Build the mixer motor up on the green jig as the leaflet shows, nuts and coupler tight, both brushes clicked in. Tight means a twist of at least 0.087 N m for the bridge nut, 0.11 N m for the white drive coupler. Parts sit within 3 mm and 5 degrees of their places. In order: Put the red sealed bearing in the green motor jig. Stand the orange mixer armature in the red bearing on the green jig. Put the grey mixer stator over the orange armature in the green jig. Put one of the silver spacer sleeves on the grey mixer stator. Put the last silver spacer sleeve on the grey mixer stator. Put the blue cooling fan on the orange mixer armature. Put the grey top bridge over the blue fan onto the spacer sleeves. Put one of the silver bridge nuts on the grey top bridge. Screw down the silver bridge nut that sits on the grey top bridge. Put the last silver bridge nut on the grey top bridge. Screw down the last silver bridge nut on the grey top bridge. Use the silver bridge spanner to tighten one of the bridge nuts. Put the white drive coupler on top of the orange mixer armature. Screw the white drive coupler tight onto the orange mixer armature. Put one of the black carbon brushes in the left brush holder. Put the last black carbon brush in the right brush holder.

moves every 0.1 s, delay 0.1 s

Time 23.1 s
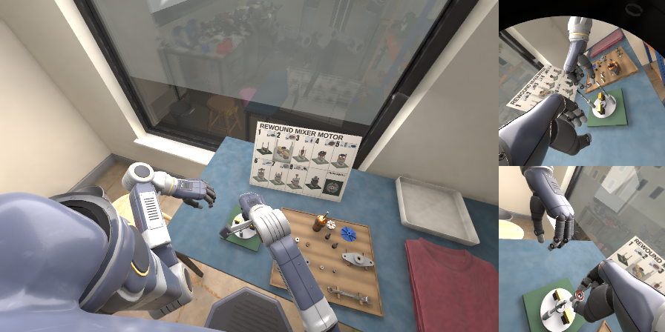C551 R495655322489599509474488596009t515529624i515561626m507544565r490542557l478541552e544633228 L460653330521598503403521488019t515470625i521436625m504435626r488435622l472433609e451634264

R501513498
R501508499
R501504499
hold
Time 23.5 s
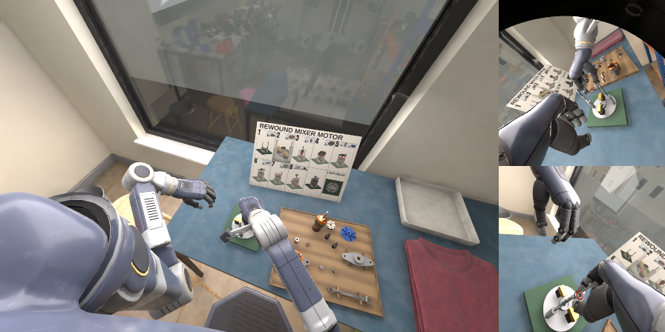C551 R495661322489599510474488596009t515529624i515561626m507544565r490542557l478541552e545634226 L460653330521598503403521488019t515470625i521436625m504435626r488435622l472433609e451634264

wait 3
R501499499
hold
hold
R501508502499500500500
R500518506499500501500
R500523506
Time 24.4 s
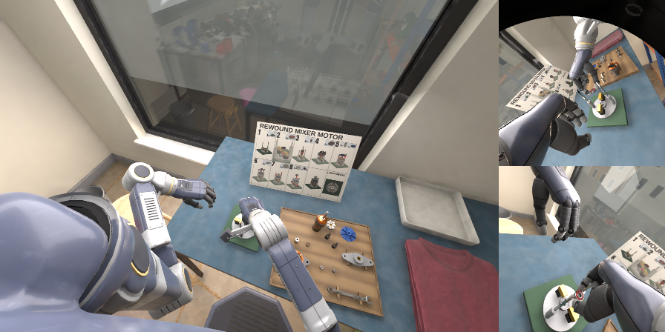C551 R495662322489599509474488596009t515529624i515561626m507544565r490542557l478541552e545634226 L460653330521598503403521488019t515470625i521436625m504435626r488435622l472433609e451634264

R501524503
R501523501
R500519500
R500513499
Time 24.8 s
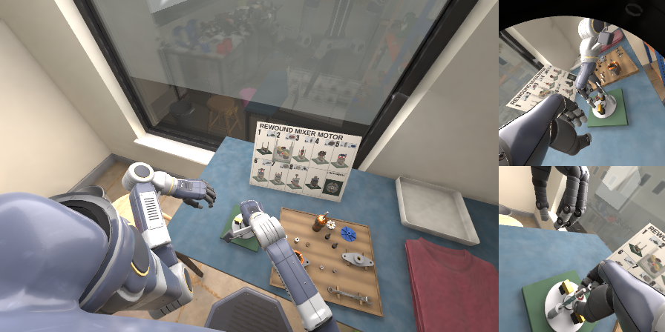C551 R495673324489599509474489596009t515529624i515561626m507544565r490542557l478541552e545634226 L460653330521598503403521488019t515470625i521436625m504435626r488435622l472433609e451634264

R501508499
R501504499
hold
hold
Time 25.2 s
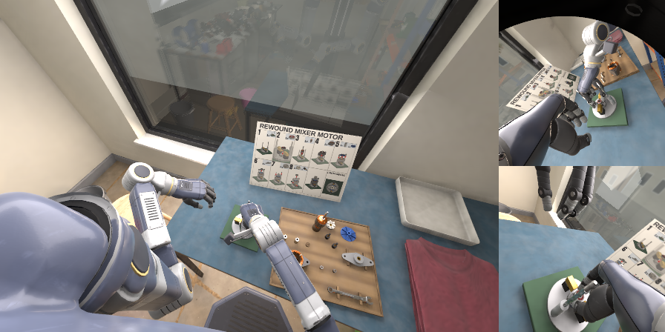C551 R495677325489599509474488596009t515529624i515561626m507544565r490542557l478541552e545634226 L460653330521598503403521488019t515470625i521436625m504435626r488435622l472433609e451634264

hold
R499500498
R499501498500501500500
R500502498
R500503499
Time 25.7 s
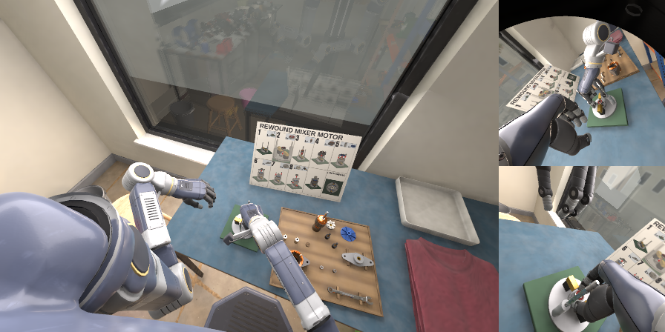C551 R495678324489599509475488596009t515529624i515561626m507544565r490542557l478541552e545634226 L460653330521598503403521488019t515470625i521436625m504435626r488435622l472433609e451634264

R500504499
R500504499
R500504498
R500504498
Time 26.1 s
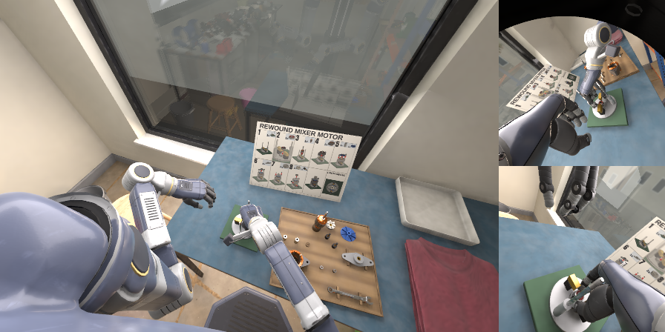C551 R495680324489599509475488596009t515529624i515561626m507544565r490542557l478541552e545634226 L460653330521598503403521488019t515470625i521436625m504435626r488435622l472433609e451634264

hold
R501499499
hold
hold
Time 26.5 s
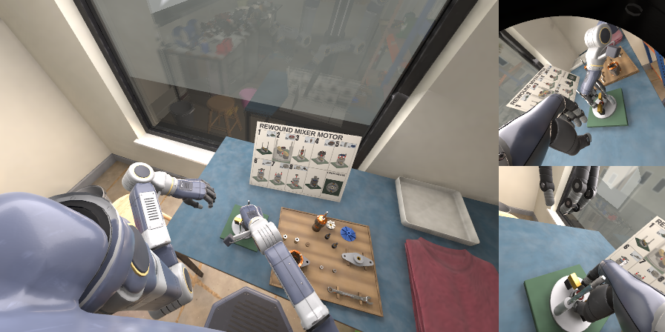C551 R495680324489599509475489596008t515530624i515561626m507544565r490542557l478541552e545634226 L459653330520598503403521488019t515470625i521436625m504435626r488435622l472433609e451634264

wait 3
R500500499t500505499i501494498
Rt500501500i500498500
Rt500499500i500501500
Rt500498500i500502500
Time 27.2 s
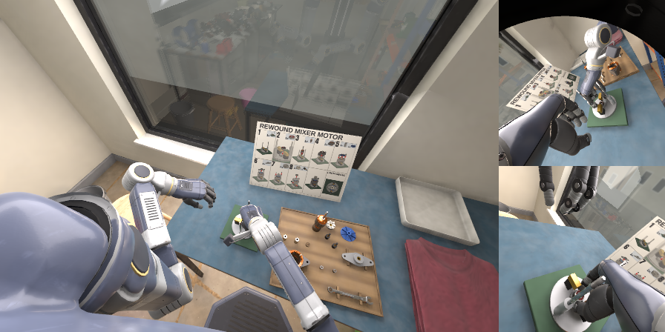C551 R495680324489599509475488596009t515529624i515562626m507544565r490542557l478541552e545634226 L460653330521598503403521488019t515470625i521436625m504435626r488435622l472433609e451634264

Rt500496500i500503500
Rt500496500i499504500
Rt500496500
hold
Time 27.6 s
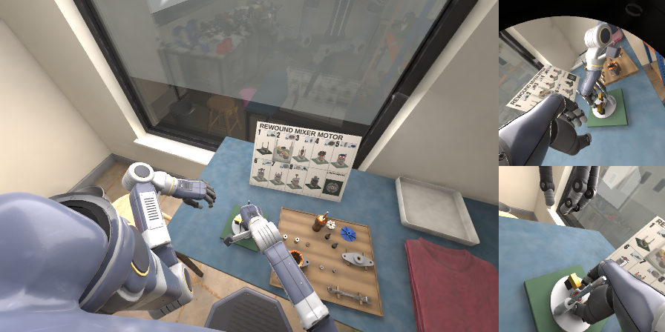C551 R495680324489599509475489596015t515525624i515566626m507544565r490542557l478541552e545634226 L460653330521598503403521488019t515470625i521436625m504435626r488435622l472433609e451634264

Rt500501500i500502499m500499503r500500503l500500502
Rm500498504r500499504l500500503
Rm500499507l500499504
Rm500500506r500498504l501498505
R500498499l500499503
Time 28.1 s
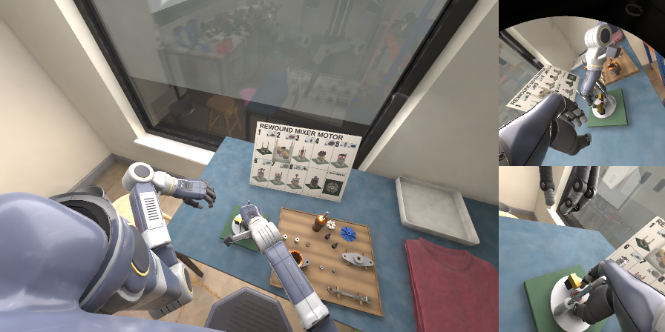C551 R495680324489599509475489596015t515525624i515568625m507543569r490541561l478541555e545634226 L460653330521598503403521488019t515470625i521436625m504435626r488435622l472433609e451634264

R500493499i500499500r500499503
R501488499m499501502l500500502
R501486499r500501502l501499502
R501484499
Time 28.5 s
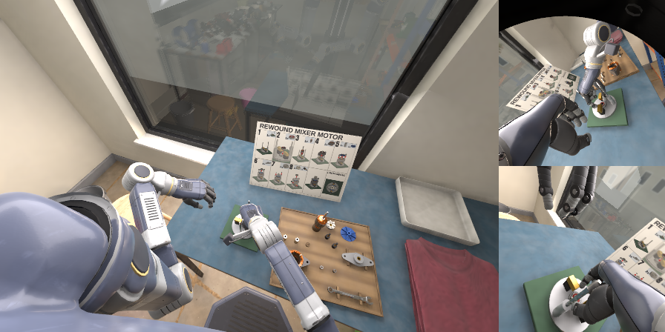C551 R495677324489599509475488596015t515526624i515568625m507543573r490539564l478540558e545634226 L460653330521598503403521488019t515470625i521436625m504435626r488435622l472433609e451634264

R500478500
R499471500
R499463499
R502457499500499500500
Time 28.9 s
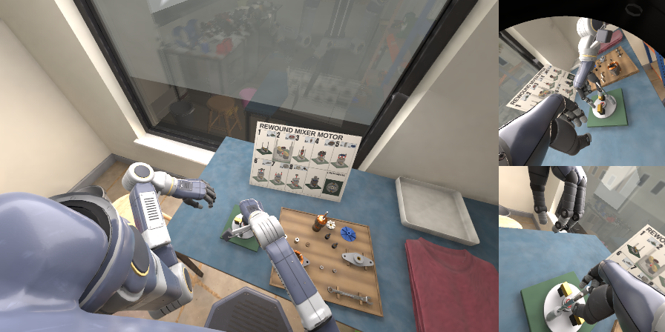C551 R495668325489599509475488596015t515526624i515568625m506544574r490540566l479539560e544634227 L460653330521598503403521488019t515470625i521436625m504435626r488435622l472433609e451634264

R512457498500495499500
R523461498499491498500
R538471498498487498500
R549481498498483498500
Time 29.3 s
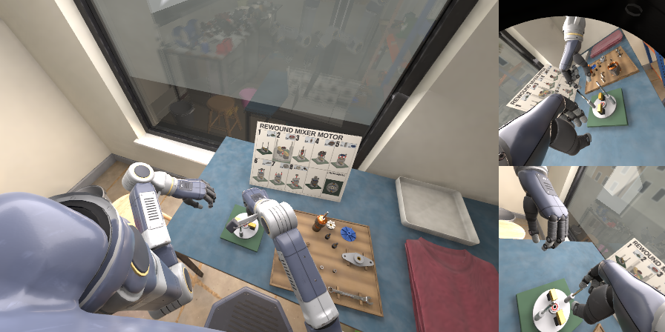C551 R500650324490599508468489594015t515526624i515568625m506544574r490540566l479539560e542633231 L460653330521598503403521488019t515470625i521436625m504435626r488435622l472433609e451634264

R553486499499482498500
R554488500499483497500
R553491498499483497500
R552493497499482497500e497494527
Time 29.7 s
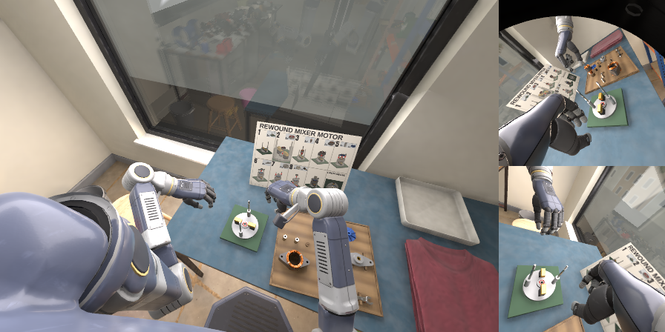C551 R522643324492600504445492583015t515526624i515568625m506544574r490540566l479539560e543632236 L459653330521598503403521488019t515470625i521436625m504435626r488435622l472433609e451634264

R552494497499482497500
R552495497499482497500
R550497497499484496500
R546498497500485497500
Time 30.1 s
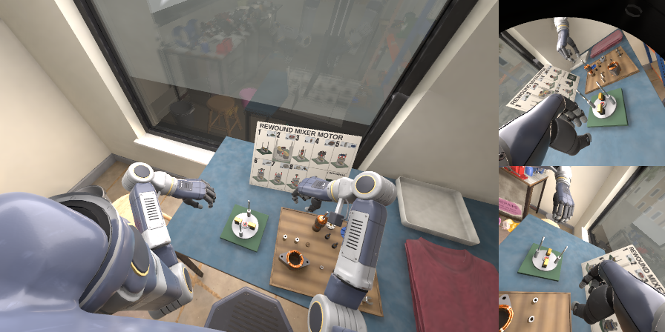C551 R546640322495600501424496565015t515526624i515568625m506544574r490540566l479539560e544629248 L460652330521598503403521488019t515470625i521436625m504435626r488435622l472433609e451634264

R540500496500487497500
R533504496500489497500
R523509498500492498500
R513512499500495499500
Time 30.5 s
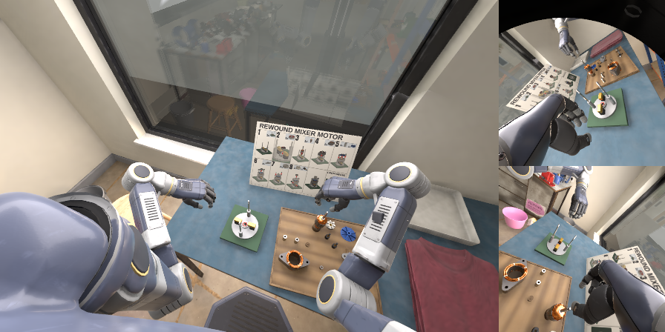C551 R563640321499600500412499548015t515526624i515568625m506544574r490540566l479539560e551625257 L459652329520598503403521488019t515470625i521436625m504435626r488435622l472433609e451634264

R505512499
R500510499
hold
hold
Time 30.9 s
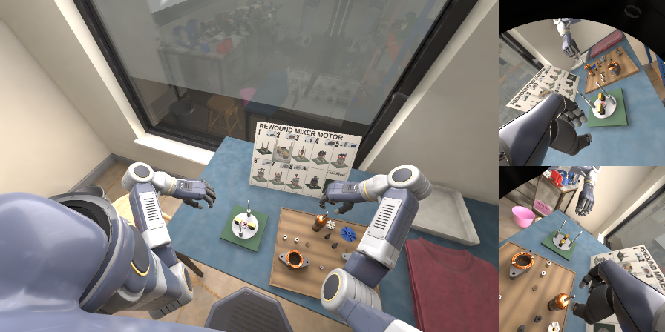C551 R567646321500600500410500544015t515526624i515568625m506544574r490540566l479539560e552626257 L459652329520598503403521488019t515470625i521436625m504435626r488435622l472433609e451634264

hold
R500500499
Rt500499501i500502501m500500502
R500500499500499500500t500490502i500512502m500501514
Rt500477502i503524502m499511534
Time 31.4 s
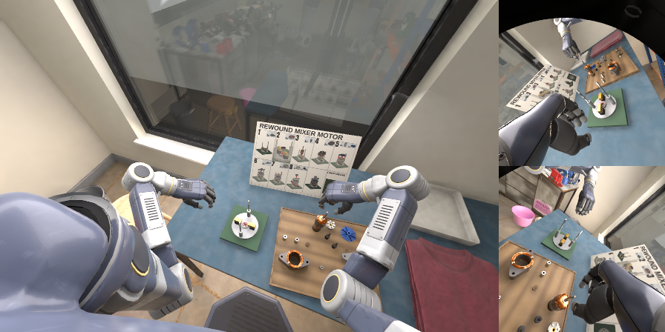C551 R567646321500600500410500544017t515525625i515570626m506544575r490540566l479539560e552626257 L459652329520598503403521488019t515470625i521436625m504435626r488435622l472433609e451634264

Rt500471500i506531499m499541547
Rt500472497i508525497m498560537
Rt500482496m501546517
Ri503506498m502525501
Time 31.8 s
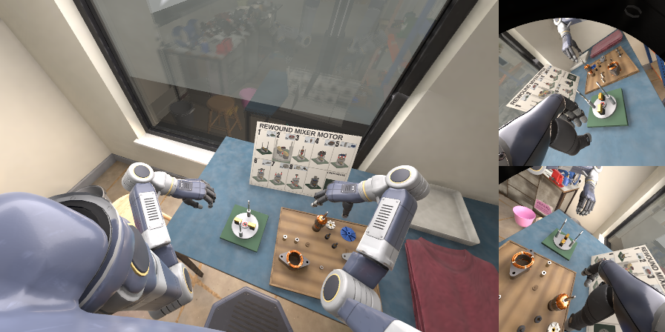C551 R567646321500600500410500543087t515494625i522602625m504589626r490540566l479539560e553626257 L459652329520598503403521488019t515470625i521436625m504435626r488435622l472433609e451634264

Ri501502499m502510499
hold
R500502499t500511501i501495500m500492500
R500511499500501500500t500517501i501490500m500488500
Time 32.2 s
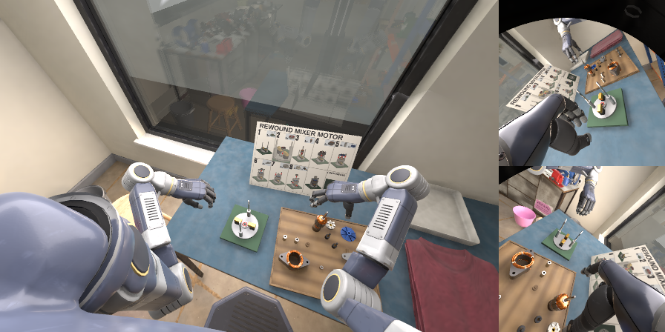C551 R567646321500600500410500544096t515488623i523602626m506605625r490540566l479539560e553626257 L459652329520598503403521488019t515470625i521436625m504435626r488435622l472433609e451634264

R500520499t500516501m500488500
R500525499t500513500m500488500
R501526499i500493499m500488500
R501525499t500507500i500489500m500494500
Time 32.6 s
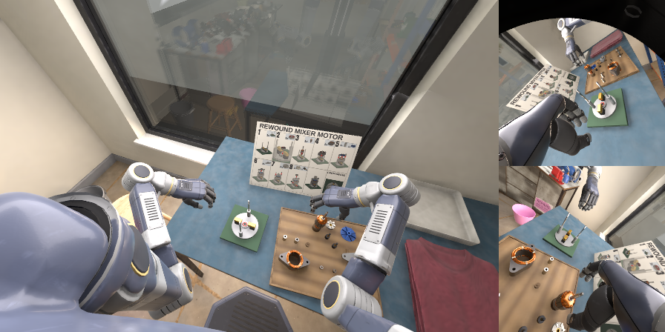C551 R567655321500600500410500544068t515507624i524592626m506589625r490540566l479539560e552627254 L459652329520598503403521488019t515470625i521436625m504435626r488435622l472433609e451634264

R501522499t500506500i500498500m500501500l500500499
R500518499t500501500i500500499m500499500
R500514499i500500499m500499500l499500500
R501510498t500503500i500495500m500496500r500500499l500500499
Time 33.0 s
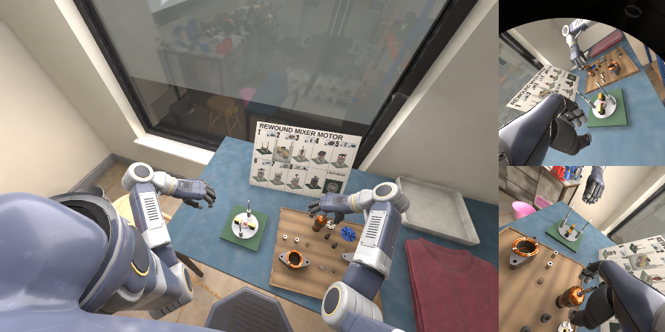C551 R567665321500600500410500544058t515512624i524587625m506585625r490540566l479539559e552628251 L459652329520598503403521488019t515470625i521436625m504435626r488435622l472433609e451634264

R501507498t500501500m500497500r500500501l500500501e497499501
Rt500504500m500498500r499500500l501500500
Rt500499500m500499500r500500501l500500501
hold
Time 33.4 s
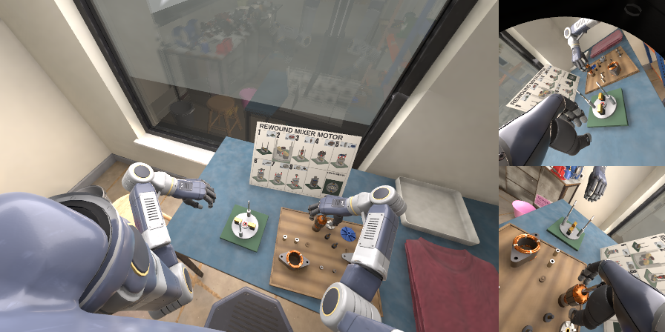C551 R567668321500600500410500544053t515514624i524582625m506582625r490540566l479539559e551628251 L459653329520598503403521488019t515470625i521436625m504435626r488435622l472433609e451634264

hold
Rt500505500i500495500m500495500
Rt500505500
Ri500495500m500495500
Rt500504500i500495500m500495500
Ri500495500m500495500
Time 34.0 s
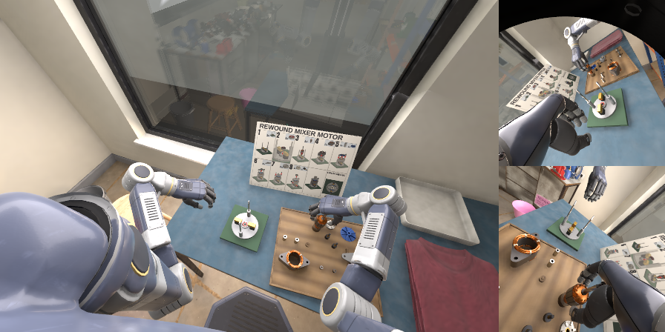C551 R567668321500600500410500544045t515517624i524577625m506577625r490540566l478539560e551628251 L459653329520598503403521488019t515470625i521436625m504435626r488435622l472433609e451634264

Rt500503500i500495500m500495500
Rt500503500i500495500m500495500
Rt500504500i500495500m500495500
Ri500494500m500498500
